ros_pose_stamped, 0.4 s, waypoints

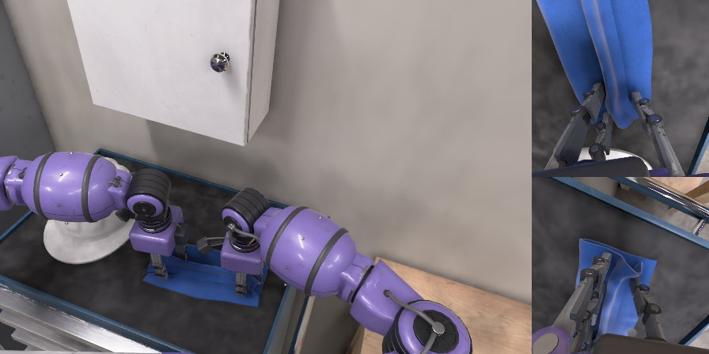R 574 -59 986, 9 2 -100, -98 -17 -9, 42. L 549 120 986, 9 1 -100, -98 -17 -9, 43. Camera 112 -208 1740, 72 19 -67, 33 -94 8
right_pose: {position: {x: 0.5739, y: -0.0588, z: 0.9859}, orientation: {x: -0.765, y: 0.642, z: -0.030, w: 0.035}}
right_gripper: {position: 0.0418}
left_pose: {position: {x: 0.5486, y: 0.1199, z: 0.9862}, orientation: {x: -0.763, y: 0.644, z: -0.031, w: 0.035}}
left_gripper: {position: 0.0427}

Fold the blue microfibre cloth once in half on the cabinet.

right_pose: {position: {x: 0.5767, y: -0.0579, z: 0.9880}, orientation: {x: -0.765, y: 0.643, z: -0.028, w: 0.031}}
right_gripper: {position: 0.0410}
left_pose: {position: {x: 0.5512, y: 0.1195, z: 0.9872}, orientation: {x: -0.766, y: 0.642, z: -0.026, w: 0.031}}
left_gripper: {position: 0.0423}
